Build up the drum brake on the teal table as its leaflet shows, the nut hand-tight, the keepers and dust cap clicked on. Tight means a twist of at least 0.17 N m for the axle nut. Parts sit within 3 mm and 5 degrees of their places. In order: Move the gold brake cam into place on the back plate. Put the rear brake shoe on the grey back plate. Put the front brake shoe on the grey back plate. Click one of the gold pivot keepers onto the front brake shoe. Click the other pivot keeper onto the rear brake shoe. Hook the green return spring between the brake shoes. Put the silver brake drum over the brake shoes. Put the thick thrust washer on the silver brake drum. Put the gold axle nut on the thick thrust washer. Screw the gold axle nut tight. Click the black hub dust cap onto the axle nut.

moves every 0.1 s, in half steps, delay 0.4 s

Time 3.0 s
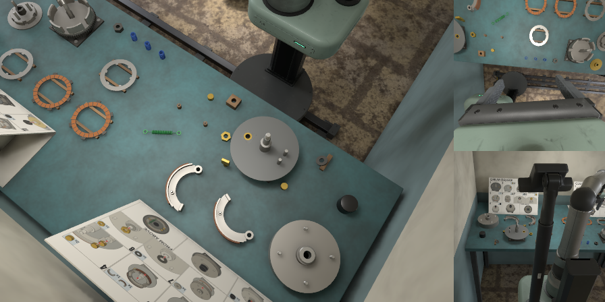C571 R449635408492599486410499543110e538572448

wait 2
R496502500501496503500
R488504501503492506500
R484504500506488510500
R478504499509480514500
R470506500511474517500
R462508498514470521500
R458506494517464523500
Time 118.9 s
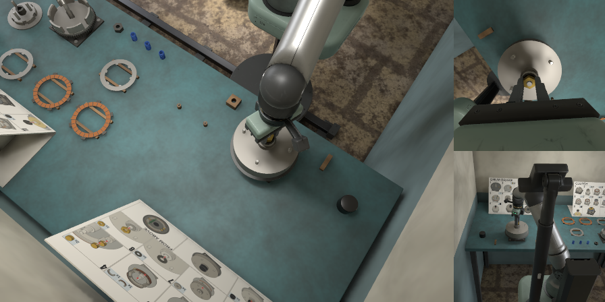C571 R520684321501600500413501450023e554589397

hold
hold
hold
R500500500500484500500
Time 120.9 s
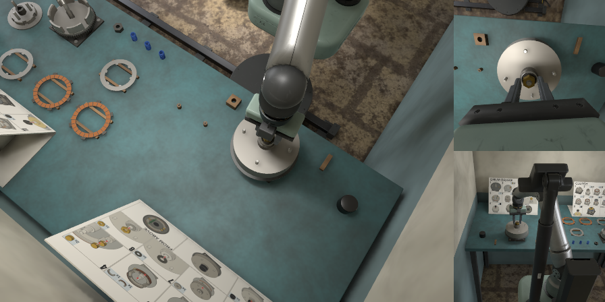C571 R520684321500600500593500464034e540586400

R500500500500388500500
R498500499500388500500
R500500500500390500500
R500500500500390500500
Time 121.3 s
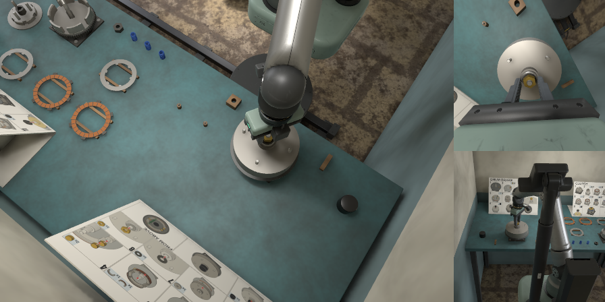C571 R519684321500600500588500547034e535586401

R500500500500390500500
R500500500500388500500
R500500500500388500500
R500500500500398500500
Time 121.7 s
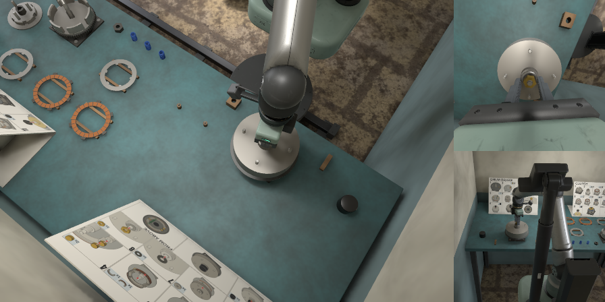C571 R519684321500600500532500595034e530586402

R500500500501416498500
R499500502501442498494
R500500500498474499500
R500500500498494499494
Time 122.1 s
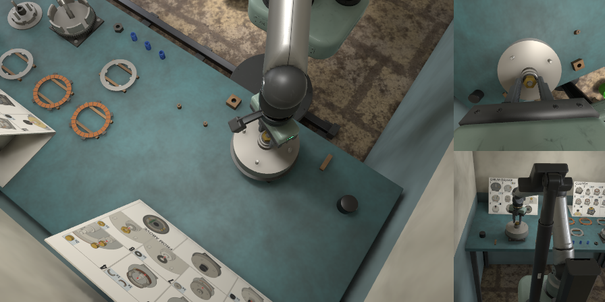C571 R519684321500600500449499586034e525586403

R500500500500500500500
R500500500500502500494
hold
R500500500500514500500
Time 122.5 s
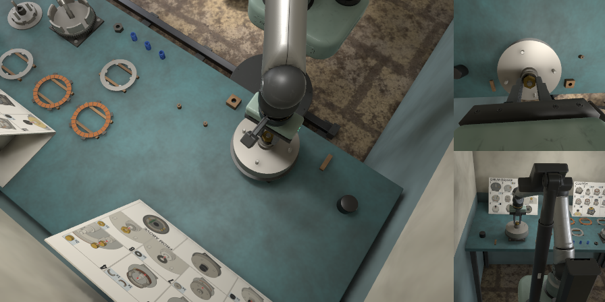C571 R519684321500600500417500555023e522587403

R500500500500538500500
R500500500500566500500
R500500500500592500500
R501500498500606500500e530498495
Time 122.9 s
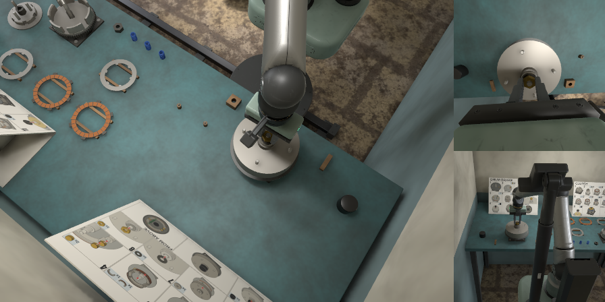C571 R519684321500600500418500557023e522587403

R501500498502610501500
R501500498502610501500
R501500498500610500500
R501500498500608500500
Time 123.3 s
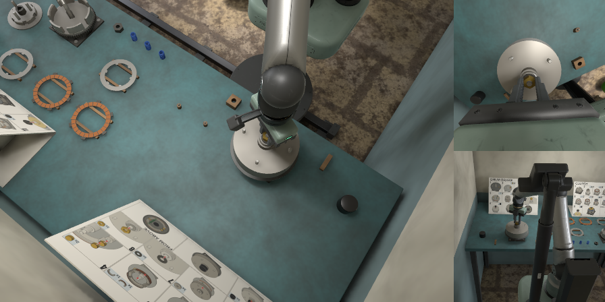C571 R519684321501600500462500592023e525586403

R501500498500608500500
R501500498502610501500
R501500498502610501500
R502500496500610500500
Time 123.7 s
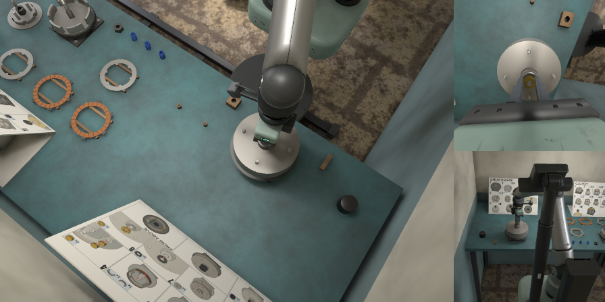C571 R519684322501600500535500594023e531586402

R499500497499610502500
R499500497499610502500
R499500497500610500500e529502493
R499500497500610500500
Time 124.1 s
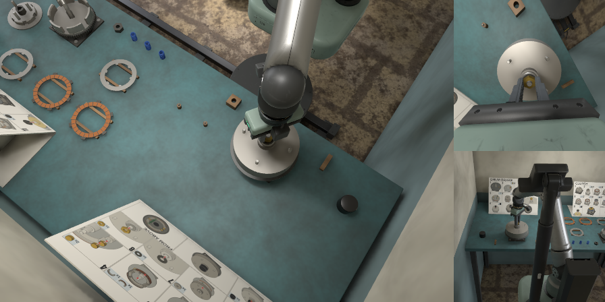C571 R519684322501600501596499526023e535586401

R499500497501610503500
R499500497501610503500
R499500497499610502500
R499500497500600500500
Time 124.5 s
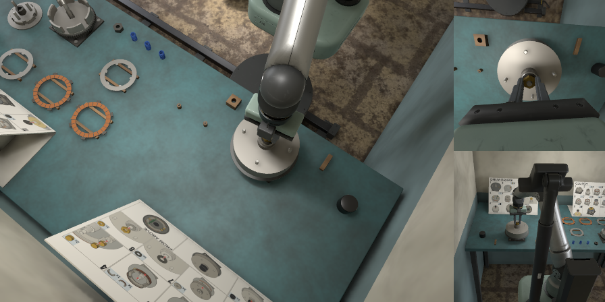C571 R520684322501600500589500454023e540586400

R499500497500586500500
R498500499499568502500
R498500499499552502500
R498500499500542500500
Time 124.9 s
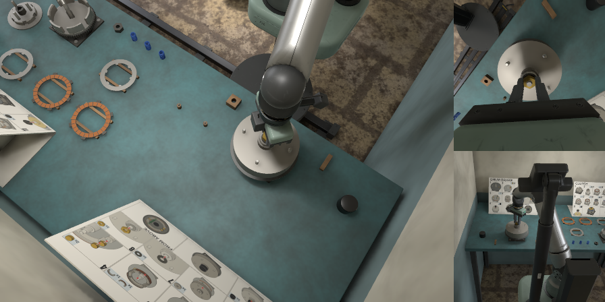C571 R520684322500600500524500403023e546587399

R498500499500540500500
R498500499502542501500
R498500499502542501500
R500500500500534500500
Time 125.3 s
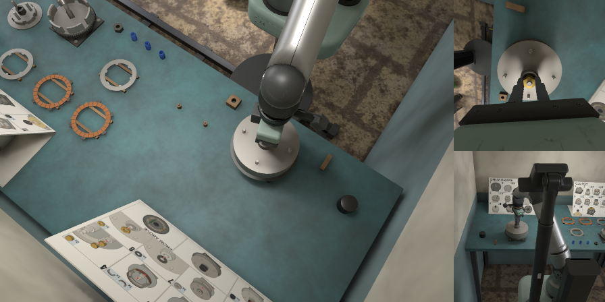C571 R520684321500600500467500406023e549588398

R501500498497518501504
R501500498
R501500498500502500500
hold
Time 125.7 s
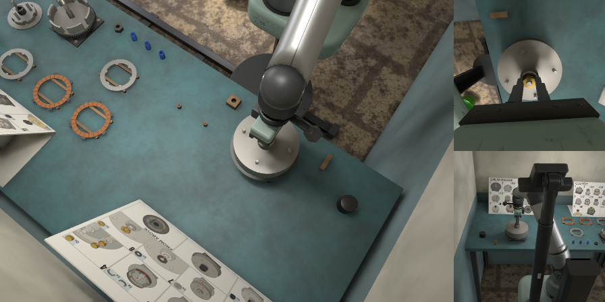C571 R519684322500600501441501419025e551588397

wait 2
R501500498500500500512
hold
R500500500
hold
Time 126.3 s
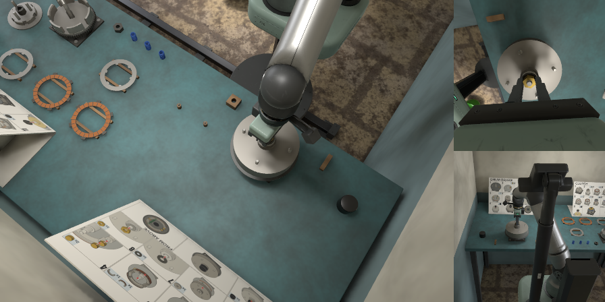C571 R519684322500600500437500422025e551588397

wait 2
R503484499
R508470493497502496500
R531472480490506488500
R553484465484508480500
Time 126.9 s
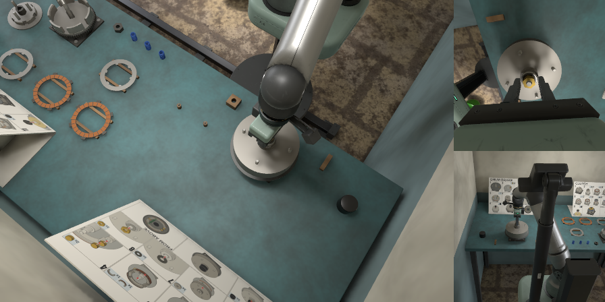C571 R519684321500600500437500422037e551588397

R567496454478510477500
R571506452476512476523
R571516452477512474500
R570528453477512474500e502506492
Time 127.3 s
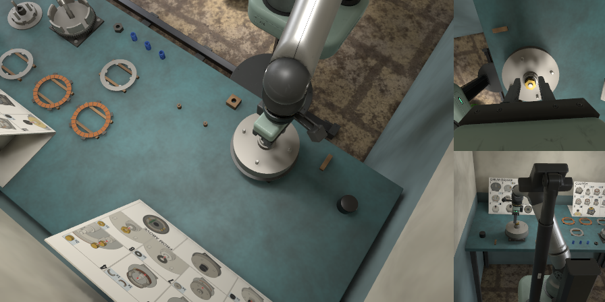C571 R524679318506600495435500424037e551587399

R570538453475512475500e502508488
R573542453474512477500
R570542453473512479500
R570542453473510479500
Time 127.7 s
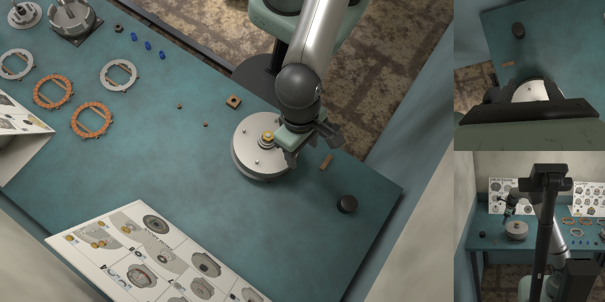C571 R540681307523595477429501430060e550587399

R569540455473510479500
R564538457475512480500
R548528469481510485500
R531520480487506491500
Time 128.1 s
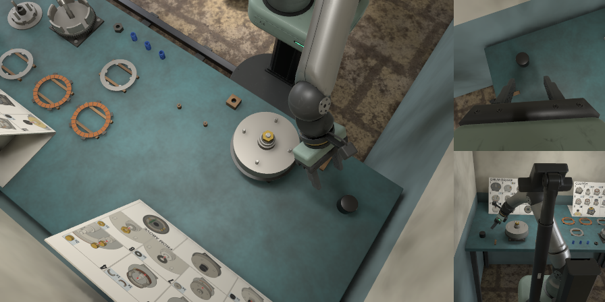C571 R554689298534585460423500436060e550589396

R519512490491502495500
R508506493495502497500
hold
hold
